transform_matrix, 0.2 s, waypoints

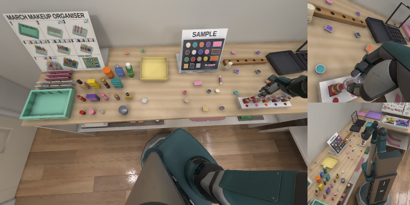R 536 71 127, -8 0 -100, 99 11 -8, 13, tips 15 33 124, 22 61 125, 4 62 125. Base. Head 52 69. Camera -25 217 606, 23 28 -93, 78 -62 0
matrix: -0.107 0.991 -0.078 0.536 0.994 0.107 -0.003 0.071 0.006 -0.078 -0.997 0.127; gripper: 0.013; thumb: 0.015 0.033 0.124; index: 0.022 0.061 0.125; middle: 0.004 0.062 0.125
base: 0.000 0.000 0.000
head: 0.900 1.200

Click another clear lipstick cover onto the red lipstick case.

matrix: -0.107 0.991 -0.078 0.536 0.994 0.107 -0.002 0.072 0.006 -0.077 -0.997 0.125; gripper: 0.001; thumb: 0.018 0.054 0.116; index: 0.021 0.047 0.120; middle: 0.005 0.054 0.121
